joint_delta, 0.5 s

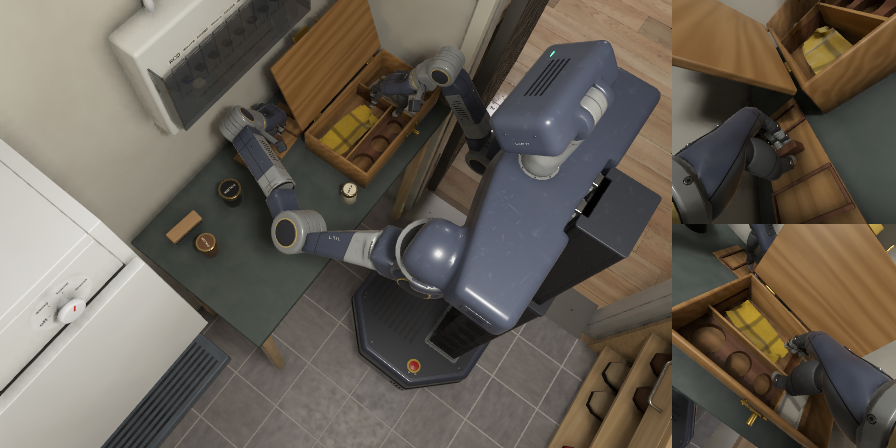R joints 29 14 -29 127 12 -109 -1, 392 -188 958, -11 -2 -99, 98 17 -11, 51, tips 21 40 124, 21 106 124, 4 107 125, -13 107 122, -28 103 103. L joints 8 63 -53 36 81 -70 -74, 623 31 874, 7 -1 -100, -8 100 -1, 13, tips 15 -29 124, 21 -56 126, 4 -58 126, -13 -57 121, -27 -53 109. Torso joints 610. Base. Camera 65 541 2120, 20 -30 -93, -79 -61 3

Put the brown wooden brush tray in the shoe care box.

Rt500500500i500500500m499499500r500500500l500501500 L527485490566477506566487t503470489i499514493m501510496r501502499l500500500 B500500500
